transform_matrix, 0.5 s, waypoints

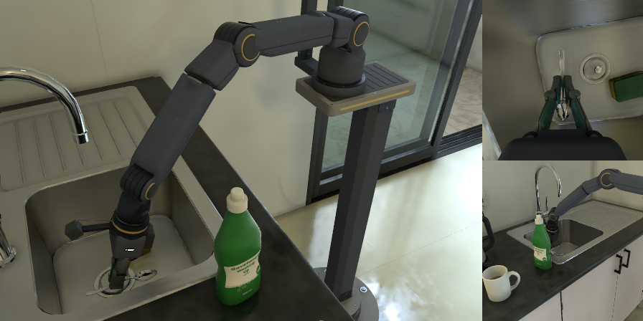R 723 167 792, 33 -2 -94, -11 -99 -2, 5. Camera 742 760 1473, -35 -72 -59, -90 44 -1
matrix: 0.936 -0.113 0.333 0.723 -0.113 -0.993 -0.019 0.167 0.333 -0.020 -0.943 0.792; gripper: 0.005

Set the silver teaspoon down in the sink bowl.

matrix: 0.934 -0.119 0.336 0.720 -0.111 -0.993 -0.042 0.166 0.339 0.002 -0.941 0.710; gripper: 0.000
